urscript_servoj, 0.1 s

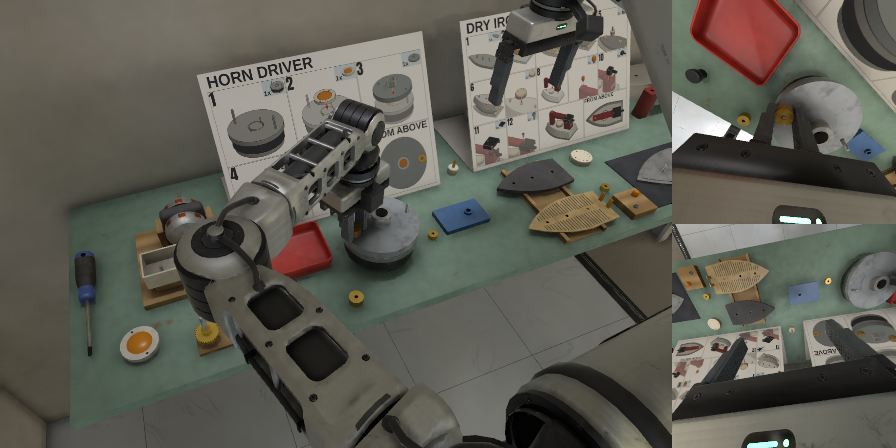R joints 95 38 -70 78 -90 114 -138, 506 -229 271, 0 0 -100, 0 100 0, 110. L joints 85 19 -90 77 86 -87 -101, 507 70 81, 0 0 -100, 36 -93 0, 24. Torso joints 380. Base. Camera 37 322 677, 61 -28 -74, -43 -90 -1
servoj([1.6653, 0.6559, -1.2198, 1.3700, -1.5772, 1.9858, -2.4151]) # right
rq_move(0) # right
servoj([1.4771, 0.3354, -1.5720, 1.3358, 1.4942, -1.5231, -1.7693]) # left
rq_move(200) # left
set_torso([0.380])
set_base([0.000, 0.000, 0.0000])

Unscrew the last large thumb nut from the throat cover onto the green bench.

servoj([1.6638, 0.6557, -1.2204, 1.3703, -1.5780, 1.9842, -2.4152]) # right
servoj([1.4746, 0.3355, -1.5710, 1.3299, 1.4943, -1.5208, -1.2462]) # left
rq_move(228) # left
set_base([0.000, 0.000, -0.0001])
